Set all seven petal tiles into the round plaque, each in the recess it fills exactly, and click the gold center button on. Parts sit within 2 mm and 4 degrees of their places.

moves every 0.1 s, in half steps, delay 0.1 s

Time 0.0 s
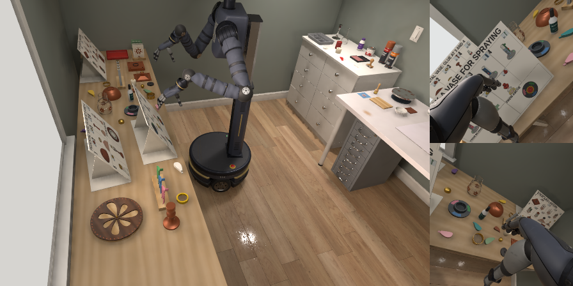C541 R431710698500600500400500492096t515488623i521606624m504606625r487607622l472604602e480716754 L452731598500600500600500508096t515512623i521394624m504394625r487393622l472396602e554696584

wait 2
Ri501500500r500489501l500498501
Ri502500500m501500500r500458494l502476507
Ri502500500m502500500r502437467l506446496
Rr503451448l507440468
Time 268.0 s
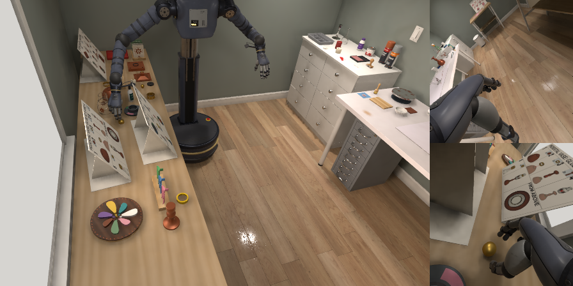C541 R370769616500600500507500400052t515513624i524580625m506580625r490540566l479539559e362688713 L594729712500600500468500595096t515512623i521394624m504394625r487393622l472396602e583695814

R502524491
R503526495
R502524498
R502520500
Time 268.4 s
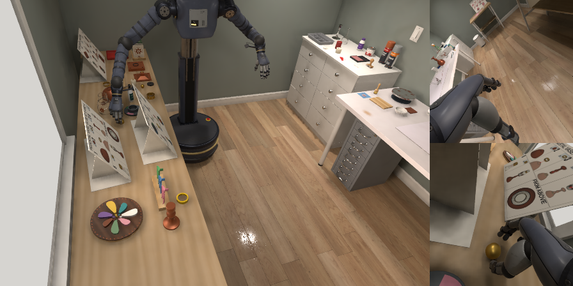C541 R371774614499600500506500400052t515513624i524580625m506580625r490540566l479539559e366692710 L594729712500600500468500595096t515512623i521394624m504394625r487393622l472396602e583695814

R500512500
R498508498
hold
hold
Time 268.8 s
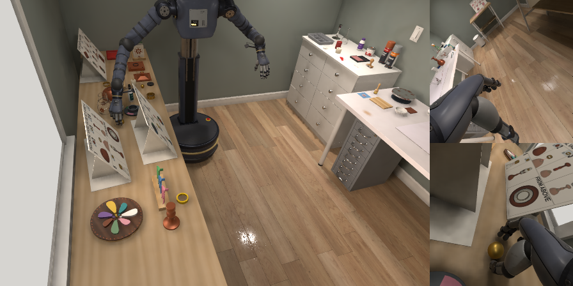C541 R371777614499600500506500400052t515513624i524580625m506580625r490540566l479539559e368694709 L594729712500600500468500595096t515512623i521394624m504394625r487393622l472396602e583695814

hold
R499502504
R502504508
hold
hold
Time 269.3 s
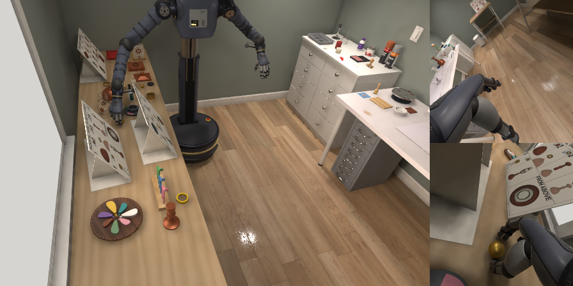C541 R371777614499600500506500400052t515513624i524580625m506580625r490540566l479539559e368694710 L594729712500600500468500595096t515512623i521394624m504394625r487393622l472396602e583695814

R500500500
hold
Rt500505500i500496500m500496500
Ri500495500m500495500
Rt500505500i500495500m500495500
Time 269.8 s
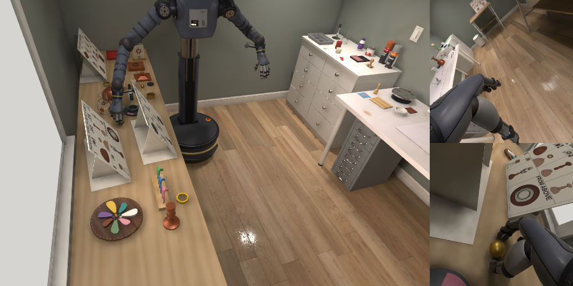C541 R371778615499600500506500400048t515515624i524578625m506578625r490540566l479539559e368694710 L594729712500600500468500595096t515512623i521394624m504394625r487393622l472396602e583695814

Rt500504500i500495500m500495500
Rt500504500i500495500m500495500
Ri500495500m500495500
Rt500503500i500495500m500495500
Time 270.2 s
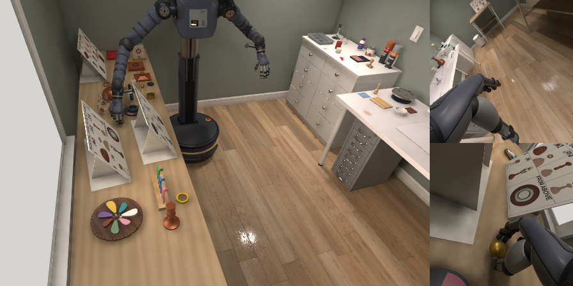C541 R371778615499600500506500400036t515520624i524572625m506571625r490540566l479539559e368694710 L594729712500600500468500595096t515512623i521394624m504394625r487393622l472396602e583695814

Rt500504500i500494500m500495500
Ri499494500m500495500
Rt500502500i499499500m500499500
Rt501507499i499498499m500498499r500500498l500501498
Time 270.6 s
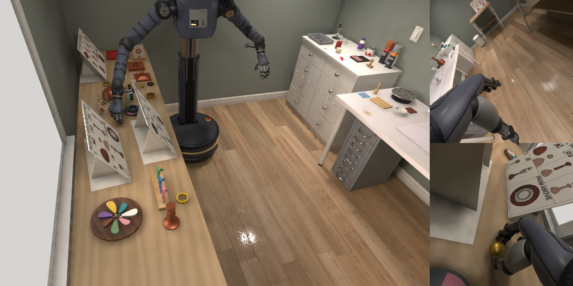C541 R371777614499600500506500400031t515521624i524567626m506567626r490540566l479539559e368694710 L594729712500600500468500595096t515512623i521394624m504394625r487393622l472396602e583695814

Rt501509498i499497498m500498498r500500497l501500497
Rr500500497l501500497
Rt500509499i500494499m500495499r500500497l501500497
Rr500500497
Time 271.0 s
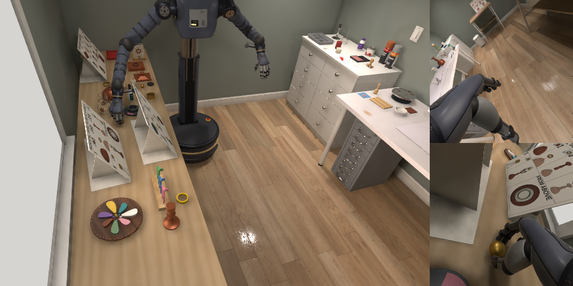C541 R371778615499600500506500400030t515523624i524568625m506568625r490540563l479539556e368694710 L594729712500600500468500595096t515512623i521394624m504394625r487393622l472396602e583695814

Rr500500497l500500498
Rt500509498r500501497l500500498
hold
R500496502r500501498l500501498
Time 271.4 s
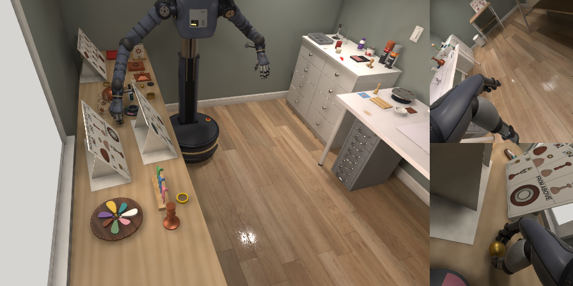C541 R371777615499600500506500400030t515522624i524567626m506567626r490540559l479539554e368694710 L594729712500600500468500595096t515512623i521394624m504394625r487393622l472396602e583695814

R500490502
R499480504
R497474505t501509498r500501498l500501499
R497470505
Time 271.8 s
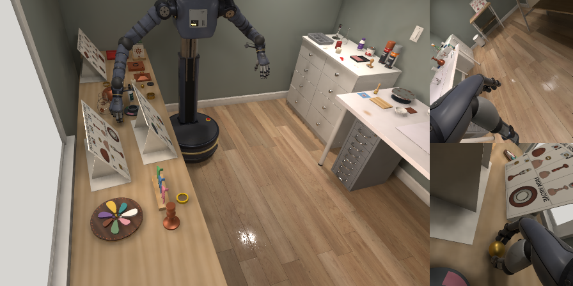C541 R371775615499600500506500400030t515522624i524567626m506567626r490541558l479540552e366693711 L594729712500600500468500595096t515512623i521394624m504394625r487393622l472396602e583695814

R497472505
R497478505r499502499l500501499
R499486504
R500492502
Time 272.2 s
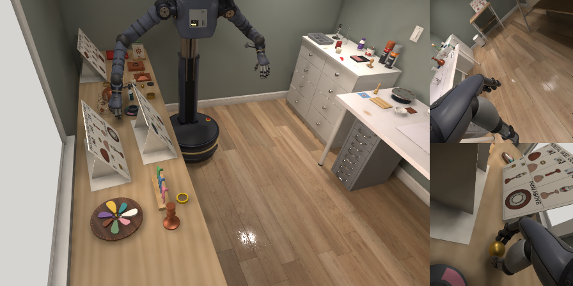C541 R370769616499600500506500400030t515522624i524567626m506567626r490543556l478541551e363689713 L594729712500600500468500595096t515512623i521394624m504394625r487393622l472396602e583695814

hold
hold
hold
R504496507
R506488517
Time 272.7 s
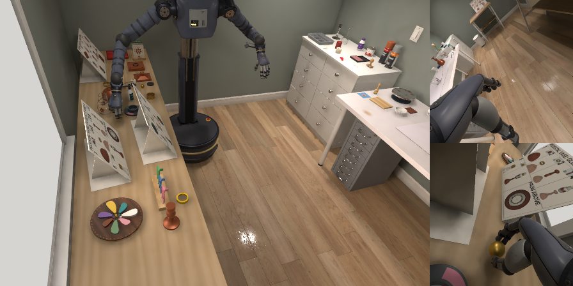C541 R370769616499600500506500400030t515522624i524567626m506567626r489543556l478542550e362689713 L594729712500600500468500595096t515512623i521394624m504394625r487393622l472396602e583695814

R508478531
R511470545500500498500
R514464558
R519458563
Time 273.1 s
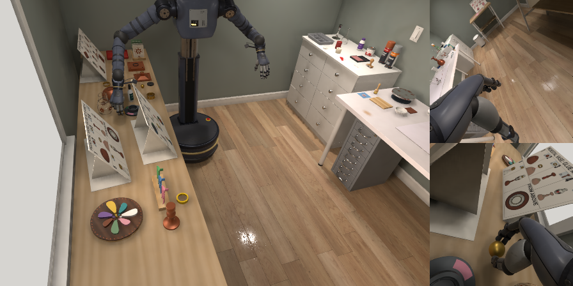C541 R372764623500600499506499400030t515522624i524567626m506567626r489543556l478542550e357685719 L594729712500600500468500595096t515512623i521394624m504394625r487393622l472396602e583695814

R521454561502500500500
R520452559
R528456558
R536462556
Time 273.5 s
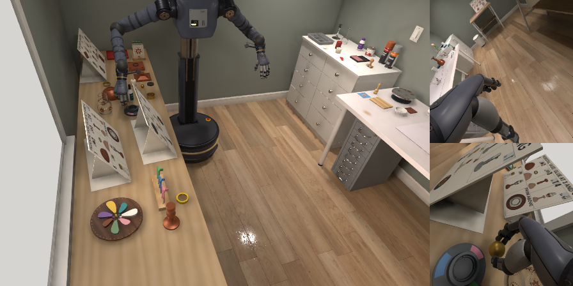C541 R376756635500600499506499400030t515522624i524567626m506567626r489543556l478542550e350676731 L594729712500600500468500595096t515512623i521394624m504394625r487393622l472396602e583695814

R541470551502508500500
R546478544502518500500
R550484537502524500500
R555488530502528500500
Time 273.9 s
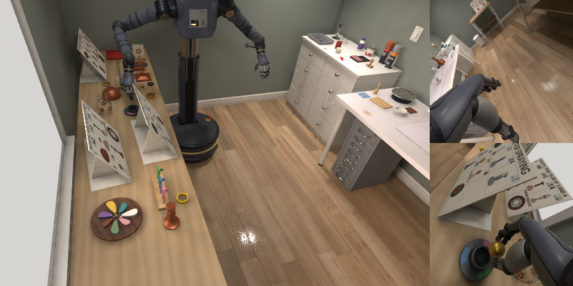C541 R385747648500600500499500400030t515522624i524567626m506567626r489543556l478542550e352679742 L594729712500600500468500595096t515512623i521394624m504394625r487393622l472396602e583695814

R559494527500530500500
R562498524500530500500
R564498524500530500500
R564496524500530500500
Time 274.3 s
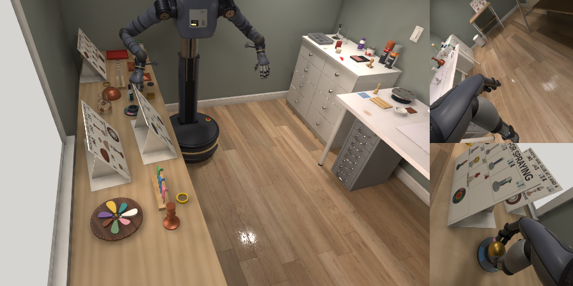C541 R398746654500600500477500403030t515522624i524567626m506567626r489543556l478542550e360693747 L594729712500600500468500595096t515512623i521394624m504394625r487393622l472396602e583695814

R564498522502530500500
R565500517502530500500
R561498510500530500500
R560498502500530500500e569550467
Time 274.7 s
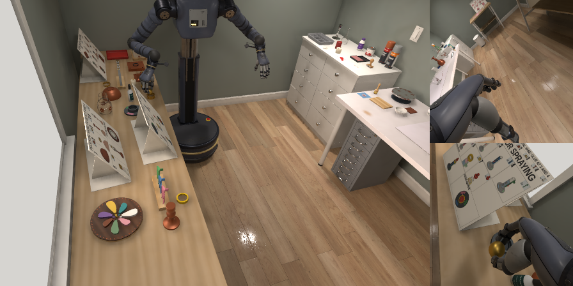C541 R412745659501600500455500411030t515522624i524567626m506567626r489543556l478542550e374707745 L594729712500600500468500595096t515512623i521394624m504394625r487393622l472396602e583695814

R563498491502520500500
R567500480502510500500
R569502467
R567504458
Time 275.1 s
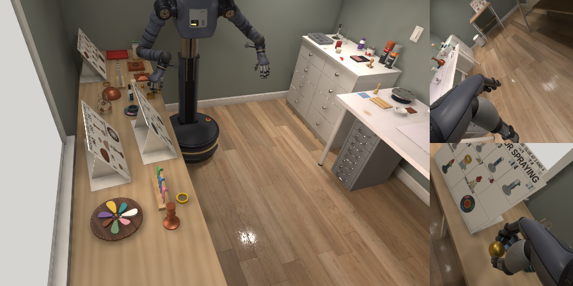C541 R426745657501600500441501419030t515522624i524567626m506567626r489543556l478542550e389716736 L594729712500600500468500595096t515512623i521394624m504394625r487393622l472396602e583695814

R566506452
R563504450500500500500
R560502453
R555500458
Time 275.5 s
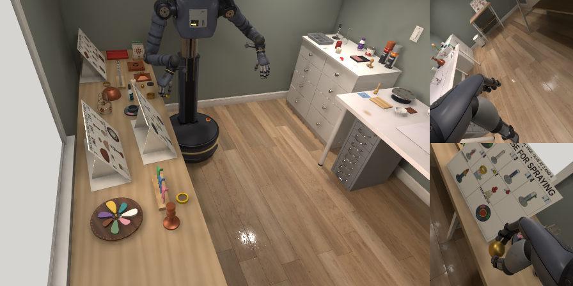C541 R441746647500600501441501419029t515522624i524567626m506567626r489543556l478542550e403721724 L594729712500600500468500595096t515512623i521394624m504394625r487393622l472396602e583695814

R542500465e535498460
R531500471
R520500479
R512502489
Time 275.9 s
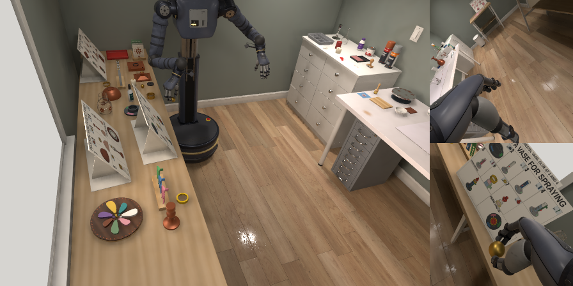C541 R451746639500600501441501419029t515522624i524567626m506567626r489543556l478542550e412721715 L595729712500600500468500595096t515512623i521394624m504394625r487393622l472396602e583695814

R505500495
hold
hold
hold
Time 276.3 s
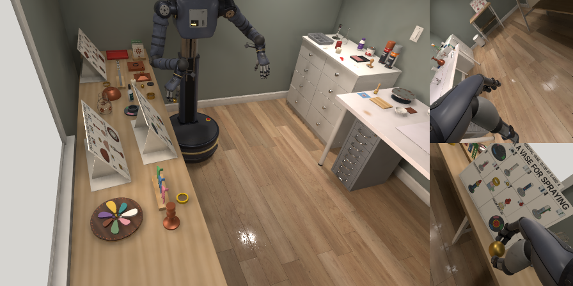C541 R452746637501600500441501419029t515522624i524567626m506567626r489543556l478542550e414720714 L594729712500600500468500595096t515512623i521394624m504394625r487393622l472396602e583695814

hold
B503500500
B508500500
B513500500
B517500500
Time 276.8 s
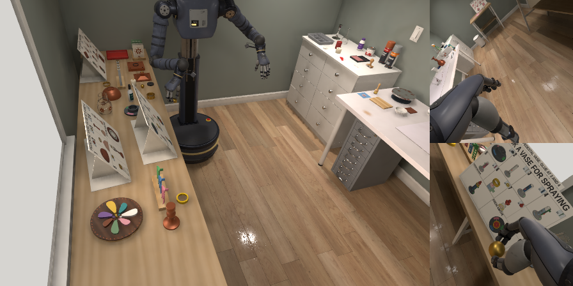C541 R453746635501600500441501419029t515522624i524567626m506567626r489543556l478542550e414721712 L595729711500600500468500595096t515512623i521394624m504394625r487393622l472396602e583695813

B522500500
B526500500
B529500500
B533500500
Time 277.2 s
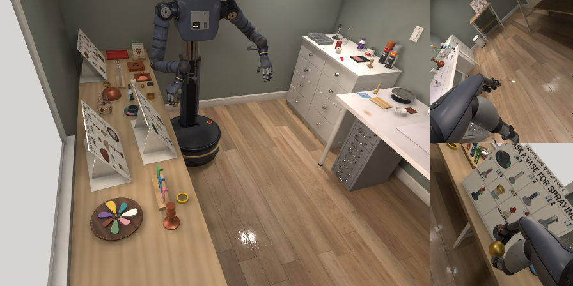C541 R456746625501600500441501419029t515522624i524567626m506567626r489543556l478542550e417721704 L598729701500600500468500595096t515512623i521394624m504394625r487393622l472396602e586695804

B537500500
B541500500
B545500500
B548500500
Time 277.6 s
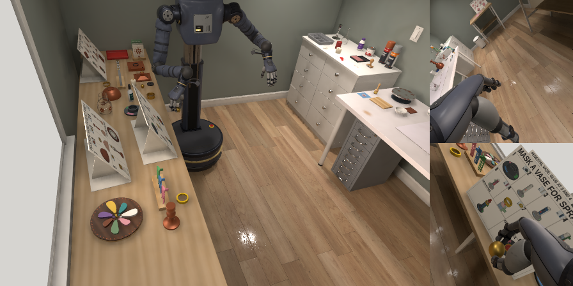C541 R461746609501600500441501419029t515522624i524567626m506567626r489543556l478542550e422721689 L604729685500600500468500595096t515512623i521394624m504394625r487393622l472396602e592695789

B551500500
Rt502509499m500495498 B554500500
B557500500
B560500500
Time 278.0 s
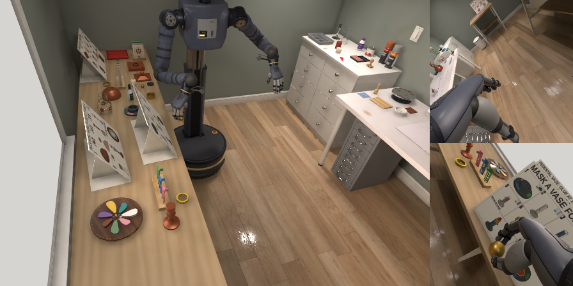C541 R469746588501600500441501419029t516522624i524567626m506566625r489543556l478542550e429721667 L611729663500600500468500595096t515512623i521394624m504394625r487393622l472396602e599695768

B563500500
B565500500
B566500500
B568500500
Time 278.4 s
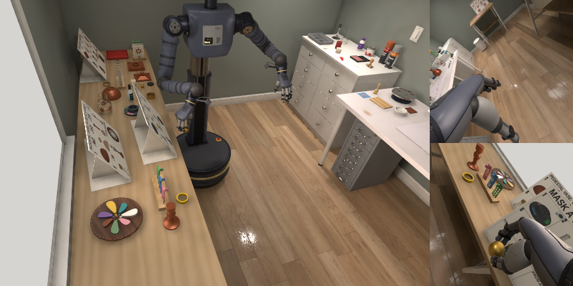C541 R478746561501600500441501419029t516522625i524567626m506566625r489543556l478542550e438721641 L620729636500600500468500595096t515512623i521394624m504394625r487393622l472396602e608695742

Rt500510498m500496499 B570500500
B572500500
B573500500
B574500500
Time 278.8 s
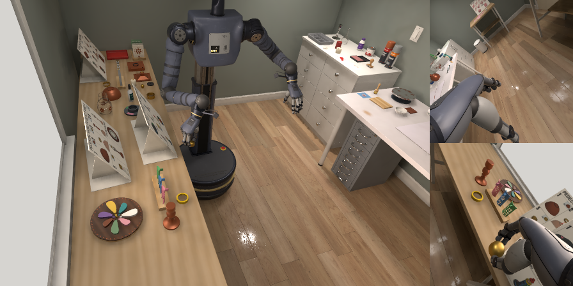C541 R488746531501600500441501419029t516522624i524567626m507566625r489543556l478542550e448721612 L630729606500600500468500595096t515512623i521394624m504394625r487393622l472396602e617695712

B574500500
B574500500
B574500500
B574500500
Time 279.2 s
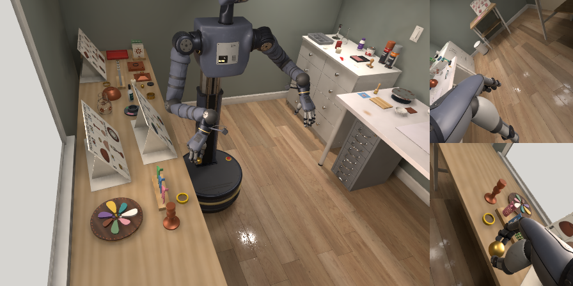C541 R498746500501600500441501419029t516522624i524567626m507566625r489543556l478542550e458721581 L641729575500600500468500595096t515512623i521394624m504394625r487393622l472396602e628695681

Rt499509498 B574500500
B574500500
B573500500
B571500500
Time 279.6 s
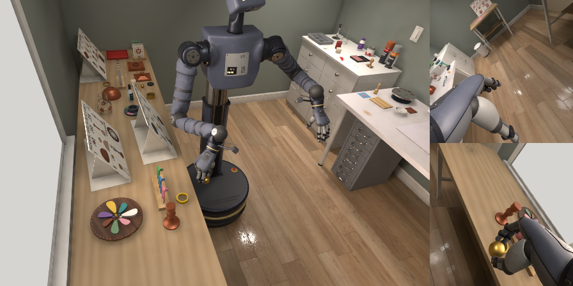C541 R508746473501600500441501419029t515522624i524567626m507567625r489543556l478542550e469721550 L650729548500600500468500595096t515512623i521394624m504394625r487393622l472396602e638695650

B569500500
B568500500
B566500500
B564500500
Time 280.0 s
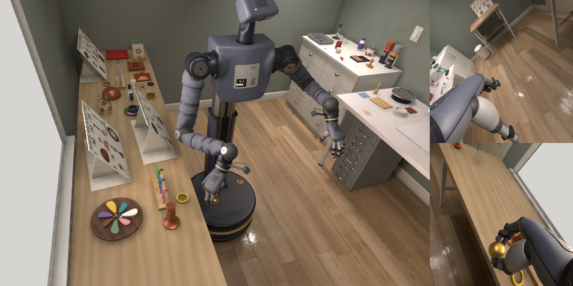C541 R519746440501600500441501419029t515522624i524567626m507567625r489543556l478542550e479721521 L661729515500600500468500595096t515512623i521394624m504394625r487393622l472396602e648695621

B562500500
B560500500
B557500500
B553500500
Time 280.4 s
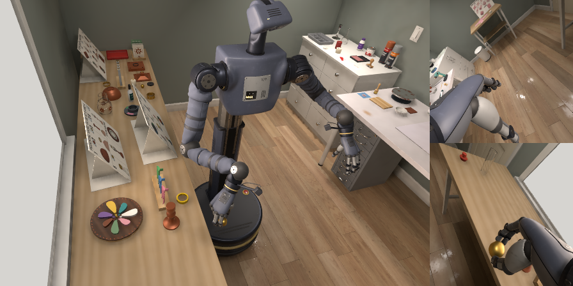C541 R527746414501600501441501419029t515522624i524567626m507567625r489543556l478542550e488721494 L670729489500600500468500595096t515512623i521394624m504394625r487393622l472396602e657695595

B550500500
B547500500
B544500500
B540500500
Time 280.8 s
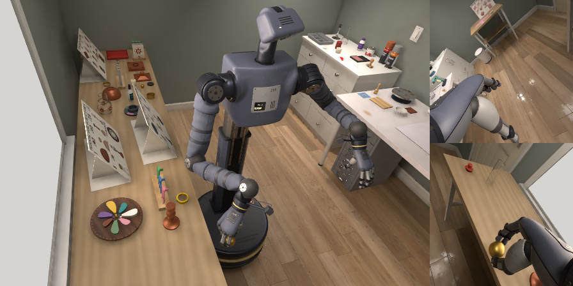C541 R534746394501600501441501419029t515522624i524567626m507567625r489543556l478542550e495721473 L677729469500600500468500595096t515512623i521394624m504394625r487393622l472396602e664695573

B536500500
B532500500
Rt501510498 B529500500
B525500500
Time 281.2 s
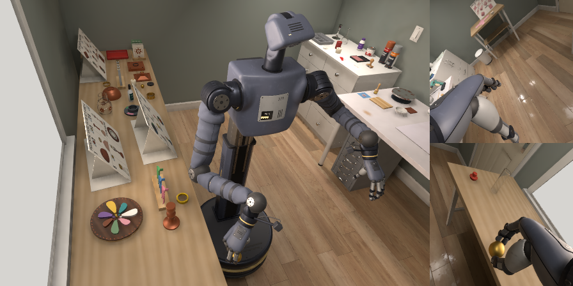C541 R539746379501600501441501419029t515522624i524567626m507567625r489543556l478542550e500721458 L682729454500600500468500595096t515512623i521394624m504394625r487393622l472396602e670695558

B520500500
B515500500
B511500500
B508500500
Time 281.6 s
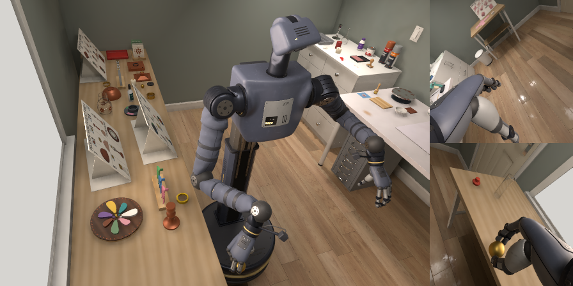C541 R542746371500600501441501419029t515523624i524567626m507567625r489543556l478542550e503721449 L684729446500600500468500595096t515512623i521394624m504394625r487393622l472396602e673695549

hold
hold
hold
R493498504500502500500
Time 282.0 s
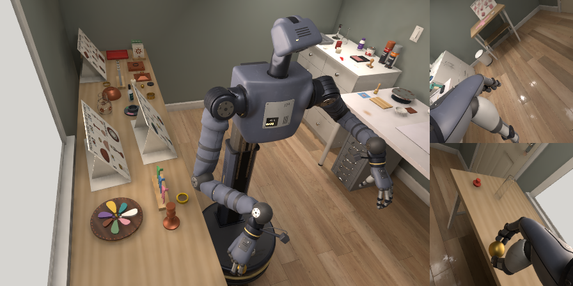C541 R542746370501600501441501419029t515523624i524567626m507567625r489543556l478542550e504721447 L685729445500600500468500595096t515512623i521394624m504394625r487393622l472396602e673695547

R484500503500504500500
R468502504500506500500
R453502510500510500500
R433500520500514500500
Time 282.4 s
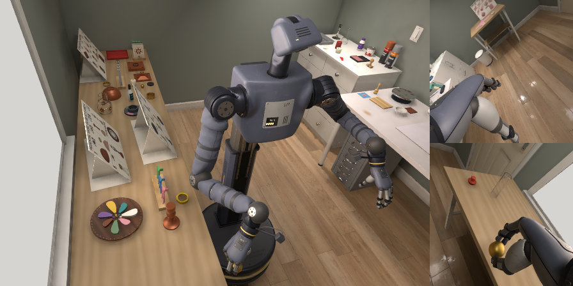C541 R539746371501600501439501421029t515523624i524567626m507567625r489543556l478542550e502721448 L685729445500600500468500595096t515512623i521394624m504394625r487393622l472396602e673695547

R420500527500518500500
R416502528500518500500
R417502525500518502500e454494534
R419504523500518502500
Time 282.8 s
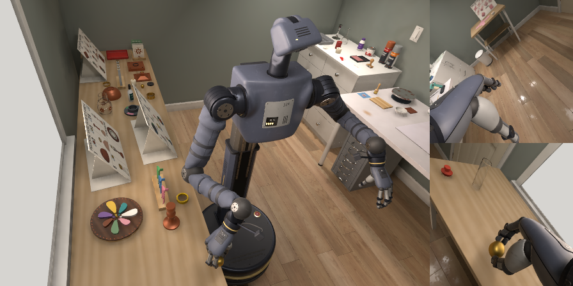C541 R520747376501600500428501430029t515523624i524567626m507567625r489543556l478542550e493721456 L685729445500600500468500595096t515512623i521394624m504394625r487393622l472396602e673695547

R421504522500518500500
R421504522500518500500
R419504521500520502500
R419502523500520502500e466486532
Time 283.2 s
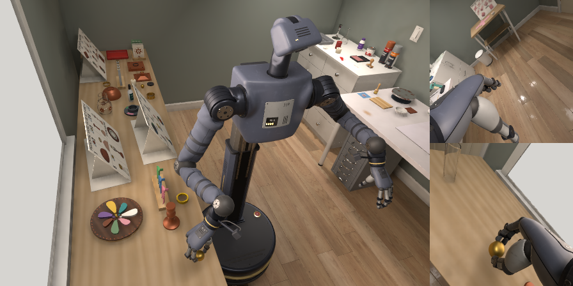C541 R502748381501600500419501441029t515523624i524567626m507567625r489543556l478542550e484719464 L685729445500600500468500595096t515512623i521394624m504394625r487393622l472396602e673695547

R419500523500518500500
R417500521500518500500
R415502522500518502500
R411504522500520502500
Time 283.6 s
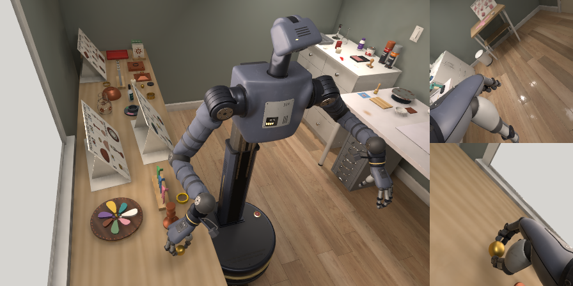C541 R484748386501600500412501453029t515523624i524567626m507567625r489543556l478542550e478716471 L685729445500600500468500595096t515512623i521394624m504394625r487393622l472396602e673694547

R409506525500520500500e473484530
R413506526500520500500
R416504528500522502500
R419504531500522502500
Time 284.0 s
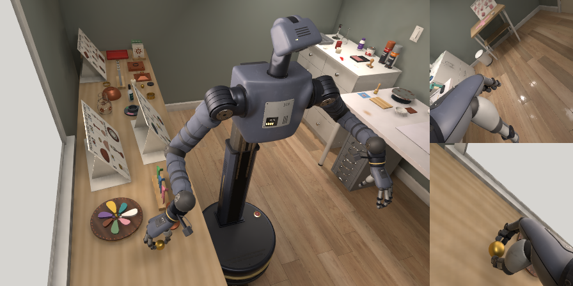C541 R464749391501600500405501467029t515523624i524567626m507567625r489543556l478542550e472713478 L684729445500600500468500595096t515512623i521394624m504394625r487393622l472396602e673695547

R423506532500522502500
R426508536500524500500
R424510538500526500500t502509498e492492520
R423510540500526502500
